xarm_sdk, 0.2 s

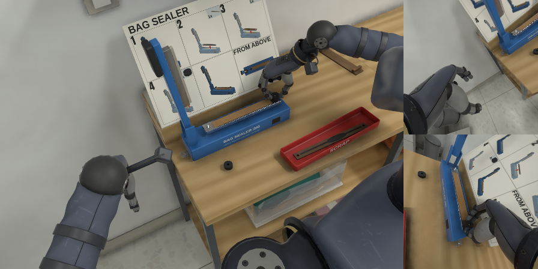R 580 -127 90, 0 0 -100, 61 79 0, 17, tips 13 31 123, 24 63 124, 6 64 125, -11 43 56, -22 42 51. L 398 357 184, 0 0 -100, -100 0 0, 70, tips 15 -5 124, 24 -89 125, 7 -89 125, -10 -40 66, -21 -39 60. Base. Camera -74 310 810, 64 -19 -74, -41 -90 -12
right.set_servo_cartesian([579.7, -127.2, 89.7, 179.7, -0.1, 142.4])
right.set_gripper_position(151)
right.move_thumb(13.5, 31.4, 123.1)
right.move_index(23.6, 62.7, 124.1)
right.move_middle(6.3, 64.3, 124.6)
right.move_ring(-10.5, 43.2, 55.8)
right.move_little(-22.0, 41.8, 51.1)
left.set_servo_cartesian([397.9, 357.1, 183.5, 179.9, 0.0, -90.1])
left.set_gripper_position(616)
left.move_thumb(14.7, -4.6, 123.9)
left.move_index(23.8, -88.9, 125.1)
left.move_middle(6.6, -89.3, 125.0)
left.move_ring(-9.7, -40.2, 66.1)
left.move_little(-21.5, -38.8, 59.7)
base.move(0.0, 0.0, 0.0)

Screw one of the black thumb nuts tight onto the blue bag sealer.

right.set_servo_cartesian([580.6, -128.0, 90.6, 179.8, 0.0, 141.5])
right.set_gripper_position(22)
right.move_thumb(15.5, 36.4, 122.1)
right.move_index(23.6, 60.7, 124.1)
right.move_middle(6.3, 61.2, 123.5)
right.move_ring(-10.8, 43.6, 55.5)
right.move_little(-21.3, 41.0, 51.4)
left.set_servo_cartesian([398.1, 357.0, 183.6, 179.9, 0.0, -90.1])
left.set_gripper_position(617)
left.move_thumb(14.6, -4.5, 123.9)
left.move_index(23.7, -88.3, 125.1)
left.move_middle(6.6, -88.8, 125.0)
left.move_ring(-9.7, -39.9, 65.7)
left.move_little(-21.1, -38.9, 59.2)
